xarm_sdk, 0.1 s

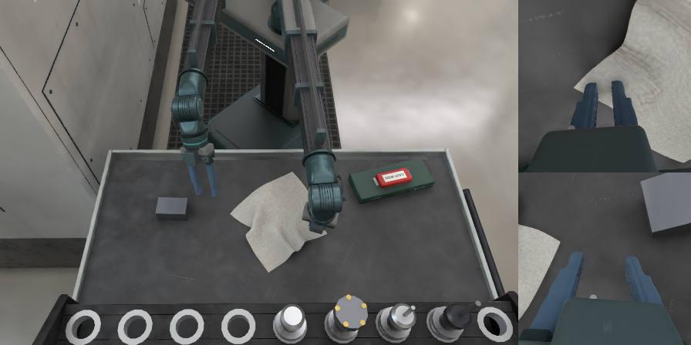R 661 423 44, 25 44 -86, 42 -85 -31, 42. L 520 706 15, -18 -9 -98, 45 -89 0, 14. Camera 970 926 996, -40 -39 -83, -70 71 0
right.set_servo_cartesian([661.3, 423.5, 44.1, -159.9, -23.8, 17.9])
right.set_gripper_position(451)
left.set_servo_cartesian([520.3, 705.7, 15.0, 179.9, 11.4, 26.6])
left.set_gripper_position(147)

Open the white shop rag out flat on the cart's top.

right.set_servo_cartesian([667.0, 412.0, 57.3, -155.3, -28.3, 15.9])
left.set_servo_cartesian([520.0, 706.3, 14.6, 180.2, 11.5, 26.6])
